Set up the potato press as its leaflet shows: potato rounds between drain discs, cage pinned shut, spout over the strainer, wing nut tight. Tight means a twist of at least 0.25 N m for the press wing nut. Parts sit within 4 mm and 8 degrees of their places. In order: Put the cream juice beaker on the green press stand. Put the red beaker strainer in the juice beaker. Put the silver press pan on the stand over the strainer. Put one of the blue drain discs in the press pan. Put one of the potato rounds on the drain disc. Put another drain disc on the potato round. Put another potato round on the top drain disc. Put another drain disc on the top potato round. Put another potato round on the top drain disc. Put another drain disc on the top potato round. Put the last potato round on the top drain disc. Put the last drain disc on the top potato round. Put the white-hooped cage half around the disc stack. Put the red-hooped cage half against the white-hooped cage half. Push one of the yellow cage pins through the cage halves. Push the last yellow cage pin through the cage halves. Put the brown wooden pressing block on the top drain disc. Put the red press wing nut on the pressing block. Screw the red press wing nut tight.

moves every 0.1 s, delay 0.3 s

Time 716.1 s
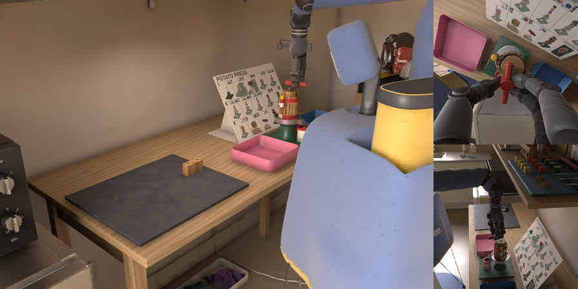C522 R575597663500600500533500594017t500479676i515519678m485517678e679503620

R494498502
R490499505
R489500508
R490500508
R493499505
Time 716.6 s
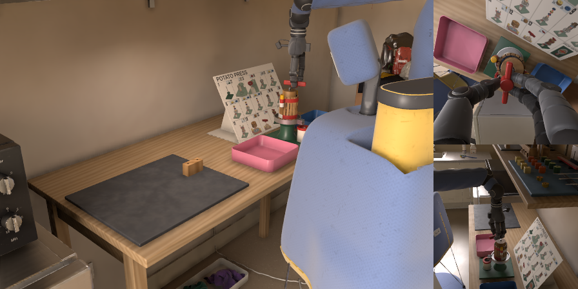C522 R573597664500600500533500594017t500479676i515519678m485517678e677503621

R496498502500500501500
hold
hold
hold
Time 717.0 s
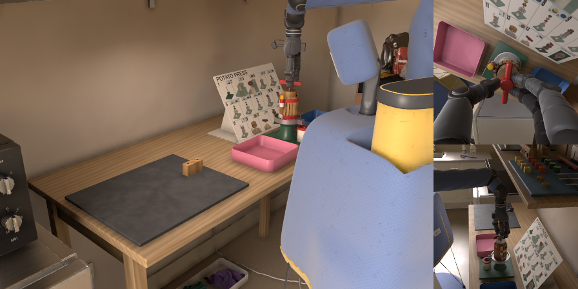C522 R570597667500600500533500594017t500479676i515519678m485517678e673503622

hold
R498499499
R498499500i500494498m500492497
R499500500
R500500500
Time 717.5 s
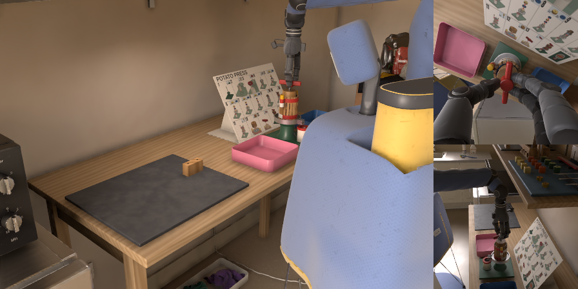C522 R570597667499600500533500594017t500479676i515519678m485517678e673503623

R500500499
hold
hold
hold
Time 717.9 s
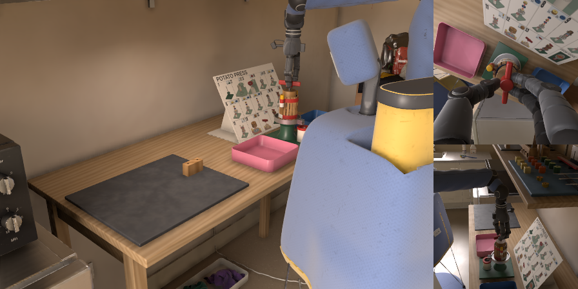C522 R569598668499600500533500594017t500479676i515519678m485517678e673504623

hold
R499499499
R499501499
hold
R499501499
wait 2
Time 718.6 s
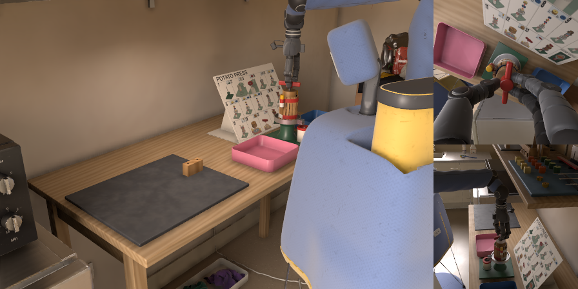C522 R569598668499600500533500594017t500479676i515519678m485517678e673504624

hold
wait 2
R500499498500503500500
R499499498500507500500
R499499498500510500500
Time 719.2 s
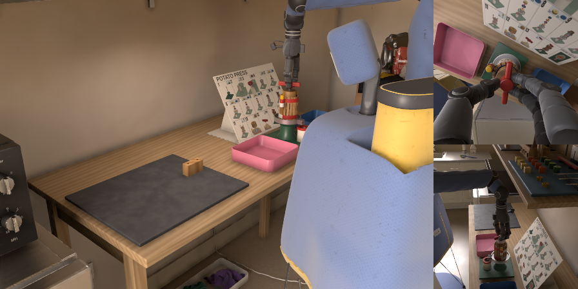C522 R569599668499600500533500594017t500479676i515519678m485517678e673504624

R500499498500513500500
R500500498500516500500
R500500498500518500500
R499499498500519500500e499503504
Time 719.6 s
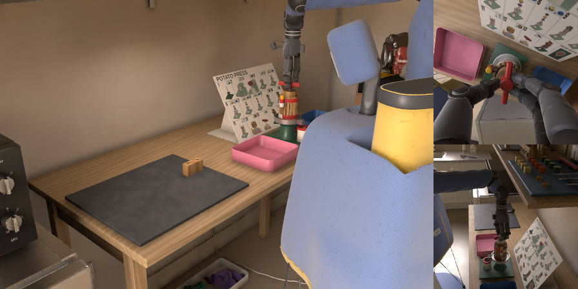C522 R569599668499600500541500591017t500479676i515519678m485517678e673505625

R499499498500519500500
R499499498500518500500
R499499499500518500500
R499499499500519500500
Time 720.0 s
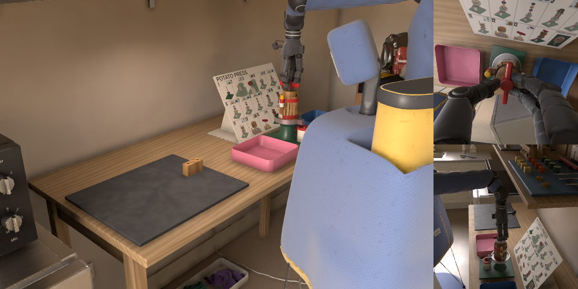C522 R569599668499600500562500578017t500479676i515519678m485517678e674506626

R498499498500519500500
R499499498500519500500
R499499499500519500500
R499499499500519500500e500503504
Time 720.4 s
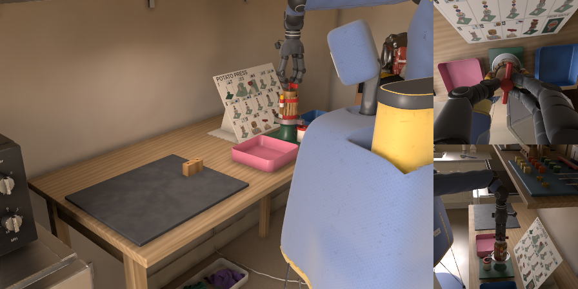C522 R569599668499600500581500559017t500479676i515519678m485517678e674507628

R499500499500518500500e499501502
R499499499500518500500e499497497
R499499499501518500500e498494493
R499499499501519500500e499497496
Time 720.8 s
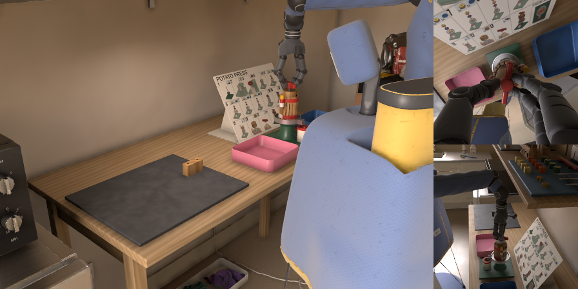C522 R569599668499600500594500534016t500479676i515519678m485517678e674509630

R499498498500519500500e501502501
R499498499500519500500e502504505
R499498499500518500500e502504506
R499499498500518500500e502505506
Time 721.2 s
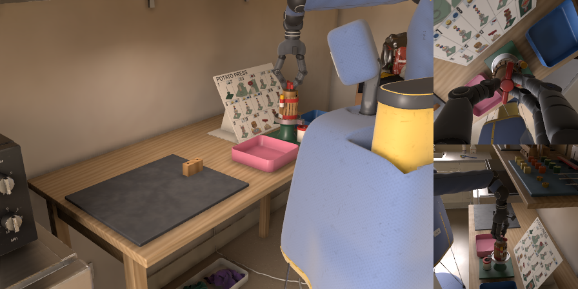C522 R569599668500600501600500508017t500480676i515520678m485517678e673507627

R499499498500519500500e501506506
R499499499500519500500e501505506
R499498499500519500500e501503504
R499498499500519500500e500498498
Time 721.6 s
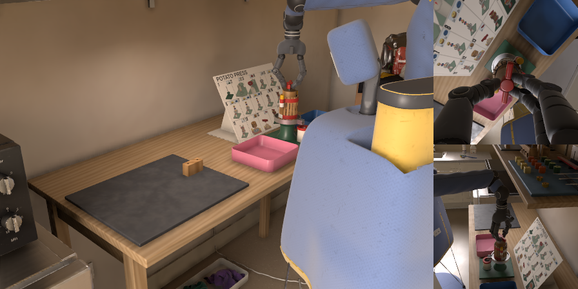C522 R569599668500600500598500482016t500480676i515520678m485517678e673508629

R499498499500519500500e499494492
R499498498501518500500e499496495
R499499498501518500500i500492498m500494498e501502502
R499499499500517500500e502504505
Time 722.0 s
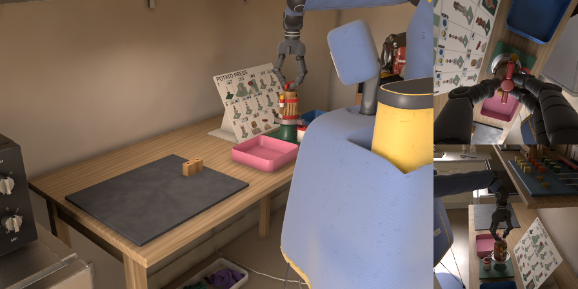C522 R569599669500600500589500455016t500480676i515520678m485517678e673508629

R499499499500515500500
R499499498500511500500
R500499498500508500500
hold
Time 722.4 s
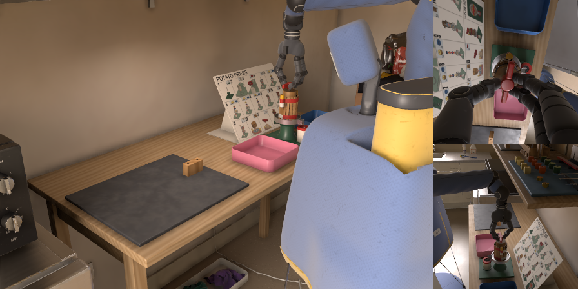C522 R569599669500600501574500433016t500480676i515520678m485516678e673507628

hold
R500499498500500500500
hold
hold
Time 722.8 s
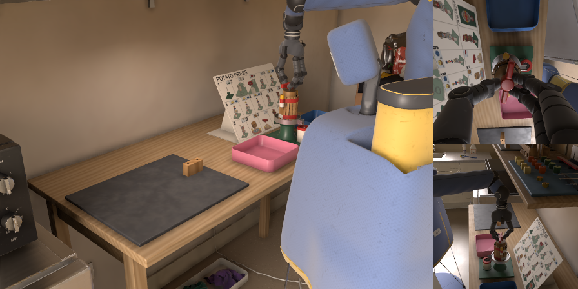C522 R569600669500600501566500424016t500480676i515520678m485516678e673508629

R499498499500503500500
R499498499500507500500
R499498498500510500500
R499498498500512500500
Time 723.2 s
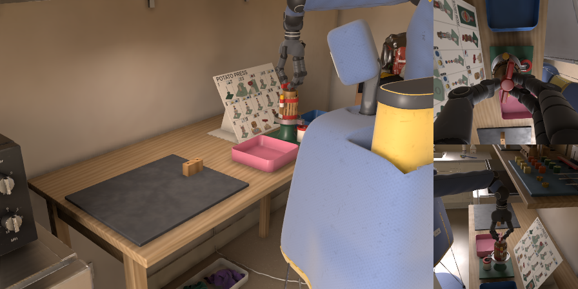C522 R569600669500600501565500424016t500480676i515520678m485516677e673508629

R499498498500515500500e501502502
R499498499500518500500e499497496
R499499498500518500500e498493492
R500499498500518500500e500496496
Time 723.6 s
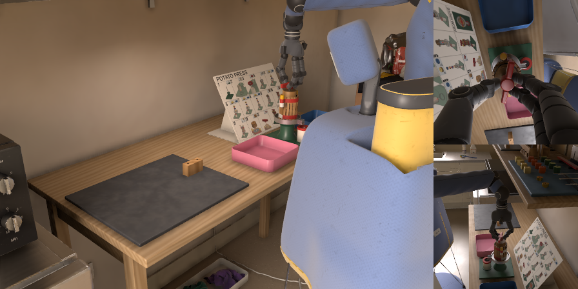C522 R569600669500600501555500416016t500480676i515520678m485516677e674509630

R500498498501518500500e501502502
R499498499500519500500e501505505
R499498499500519500500e501505506
R500498499500518500500e502505506
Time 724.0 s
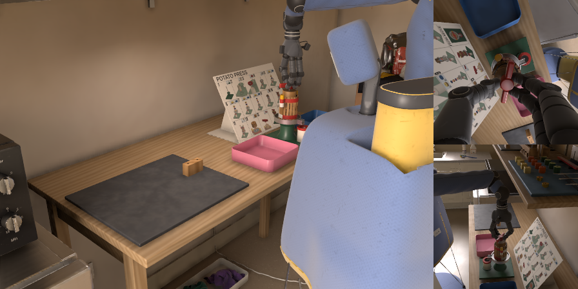C522 R569600669500600500532500405016t500479676i515519678m485516677e673507628

R500499498500518500500e502505506
R500499499500519500500e502504504
R500499499500519500500e500499498
R500499498500518500500e499495493
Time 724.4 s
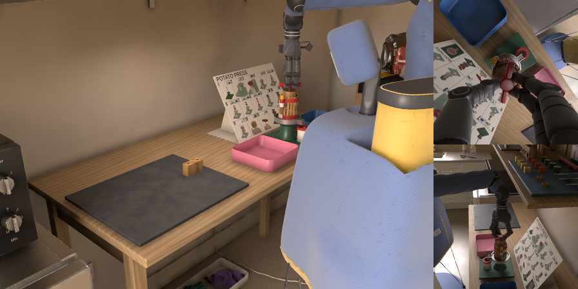C522 R569599669500600501505501400016t500479676i515520678m485516677e673508629

R500499498500518500500e500496496
R500499498500518500500t500510496i500493497m500496499e502501502
R500499498500519500500
R499498497501519500500
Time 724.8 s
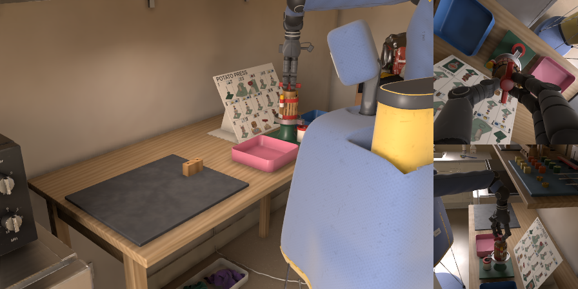C522 R569600669501600500478500402016t500479677i515519678m485515677e673507628

R499498497501518500500
R500498497500518500500
R500498497500518500500
R500498497500519500500e501502502
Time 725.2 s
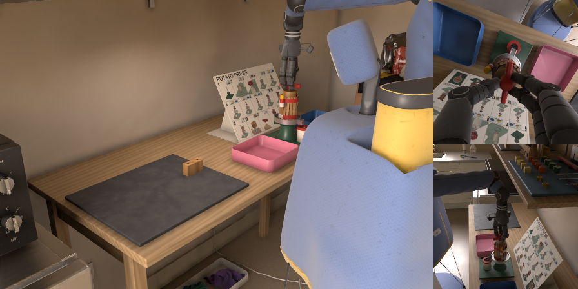C522 R570600669501600500453501412016t500479677i515519678m485515677e673508629

R499498497500519500500e499497496
R499498497500518500500e498493492
R499498497500518500500e499496495
R499498497500519500500e501502502
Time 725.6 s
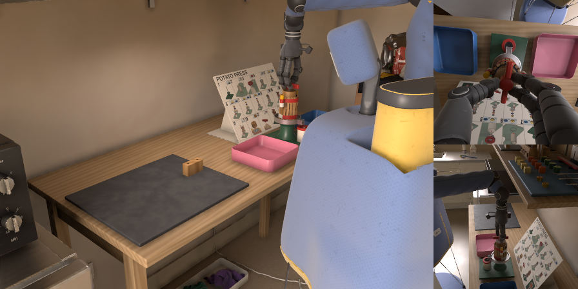C522 R570600669500600501431501427016t500479676i515519678m485515677e674509630

R500498497500519500500e502505505
R499498497500518500500e502505506
R499498497500518500500e501505506
R499498497500519500500e501505506
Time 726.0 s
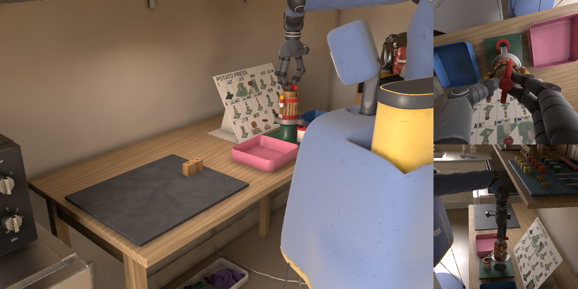C522 R570600669501600500414501448016t500478677i515518678m485515677e673507628

R499498497500519500500e501504505
R499498497500518500500e500498499
R499498496500518500500e499494493
R499498496500518500500e499496495
